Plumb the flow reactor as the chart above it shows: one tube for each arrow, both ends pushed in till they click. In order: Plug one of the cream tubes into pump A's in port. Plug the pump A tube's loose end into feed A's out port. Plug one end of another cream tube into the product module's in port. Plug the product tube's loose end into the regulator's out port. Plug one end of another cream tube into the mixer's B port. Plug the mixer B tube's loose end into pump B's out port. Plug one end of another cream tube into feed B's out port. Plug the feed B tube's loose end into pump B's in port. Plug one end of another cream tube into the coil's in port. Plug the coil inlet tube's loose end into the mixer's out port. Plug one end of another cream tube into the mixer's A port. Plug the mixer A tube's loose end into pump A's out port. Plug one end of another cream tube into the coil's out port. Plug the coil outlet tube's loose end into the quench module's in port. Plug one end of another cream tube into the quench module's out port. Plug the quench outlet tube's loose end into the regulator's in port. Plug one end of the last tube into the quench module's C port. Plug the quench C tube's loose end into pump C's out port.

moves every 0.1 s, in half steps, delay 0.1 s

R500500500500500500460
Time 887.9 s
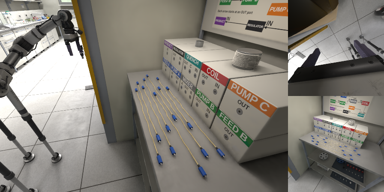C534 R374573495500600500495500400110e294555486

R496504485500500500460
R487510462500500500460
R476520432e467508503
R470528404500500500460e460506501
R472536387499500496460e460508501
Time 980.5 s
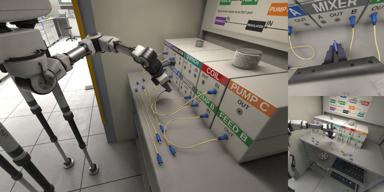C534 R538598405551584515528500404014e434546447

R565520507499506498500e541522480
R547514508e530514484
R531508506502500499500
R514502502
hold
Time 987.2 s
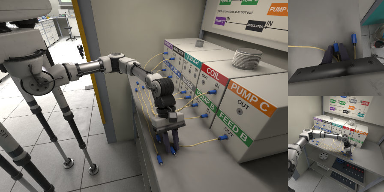C534 R527611323518585450406499466024e463565425

R500506500500500500505
R500506500500500500481
hold
R500502500
hold
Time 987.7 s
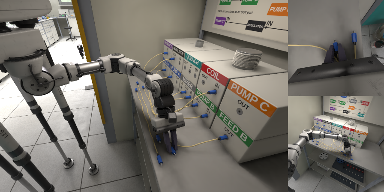C534 R527612323518585450406500466014e463565425

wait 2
R499488498
R493474498500498500500
R475458497502490499500
R457448504502480499500e480452523
R458438534500466500500e461438541
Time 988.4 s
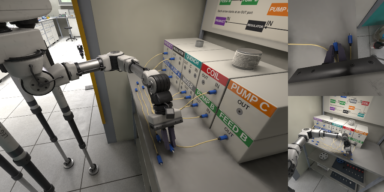C534 R522604323522585452409500459014e461559427

R467434567497454500500e441434554
R470442590499446498500e426444564
R467454600500446500500e419452562
R464464605500446500500e414456556
R465472610500444500500e410462551
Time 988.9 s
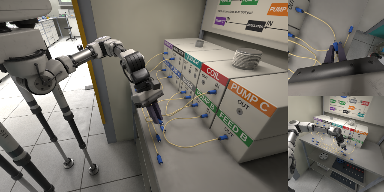C534 R512590346542584467438501422014e441545443

R470480613500444500500e411468543
R480486616500446500500e415472534
R497492618500446500500e427482527
R511498617500444500500e444482516
R522506615500444500500e461484508
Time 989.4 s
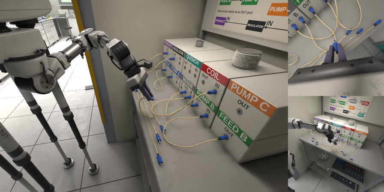C534 R508586374553584489479500402014e423539451

R528510613500446500500e474490506
R537512611500452500500e485498504
R547518608500460500500e497506502
R564528597502478499500e511520501
R582538583502492499500e526530500
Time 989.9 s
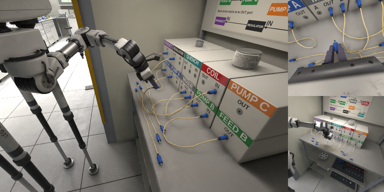C534 R520591406553584512522500403014e417539453

R595542568
R599542551
R590534533
R573524521e549518481
R550514511
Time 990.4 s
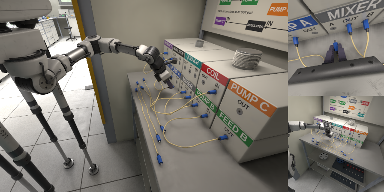C534 R542600418553584513523500403014e428547451

R532508505
R517504499
R506502498
hold
hold
